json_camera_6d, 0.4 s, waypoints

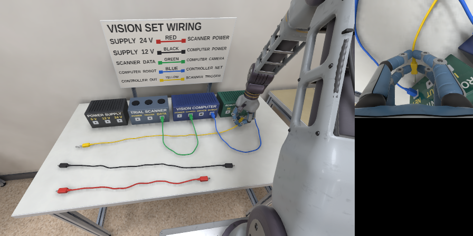R 313 15 729, -2 73 68, -73 -48 49, 0, tips 19 -8 147, 18 4 145, -18 13 145, -18 -12 144. Base. Head -7 43. Camera 1392, 0 -73 -68
{"arm": {"position": [0.313, 0.015, 0.729], "rotation": [-0.685, 0.490, -0.539, -0.728, -0.477, 0.492], "gripper": 0.000, "thumb": [0.019, -0.008, 0.147], "index": [0.018, 0.004, 0.145], "middle": [-0.018, 0.013, 0.145], "ring": [-0.018, -0.012, 0.144]}, "base": [0.000, 0.000, 0.000], "head": [-0.122, 0.752]}

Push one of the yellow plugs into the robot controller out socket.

{"arm": {"position": [0.326, 0.017, 0.724], "rotation": [-0.245, 0.651, -0.719, -0.970, -0.175, 0.172], "gripper": 0.000, "thumb": [0.018, 0.025, 0.125], "index": [0.018, -0.037, 0.113], "middle": [-0.018, -0.026, 0.119], "ring": [-0.018, 0.027, 0.118]}, "base": [0.000, 0.000, 0.000], "head": [-0.123, 0.751]}
